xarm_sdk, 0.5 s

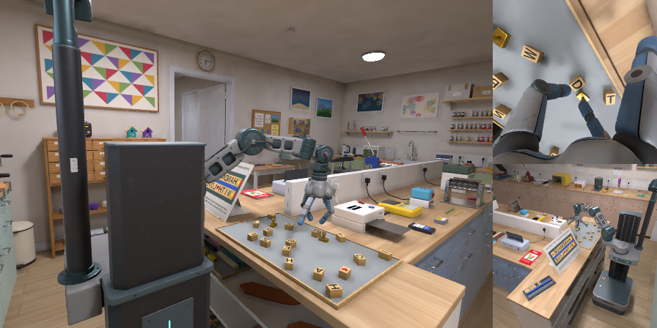R -169 -615 85, 0 1 -100, -98 -18 0, 26, tips 0 -23 157, 124 0 138, 0 23 157, -124 0 138. Base. Camera -748 182 417, 79 -60 -13, -60 -80 3
arm.set_servo_cartesian([-168.5, -615.2, 85.0, -179.9, 0.4, -79.8])
arm.set_gripper_position(140)
arm.move_thumb(0.0, -22.7, 157.1)
arm.move_index(124.0, 0.0, 138.2)
arm.move_middle(0.0, 22.8, 157.1)
arm.move_ring(-124.0, 0.0, 137.7)
base.move(0.0, 0.0, 0.0)

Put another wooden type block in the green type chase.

arm.set_servo_cartesian([-166.2, -623.7, 41.3, -180.0, 0.3, -76.7])
arm.set_gripper_position(139)
arm.move_thumb(0.0, -22.8, 157.2)
arm.move_index(124.3, 0.0, 138.0)
arm.move_middle(0.0, 22.9, 157.1)
arm.move_ring(-123.8, 0.0, 137.9)
base.move(-0.1, 0.0, 0.0)
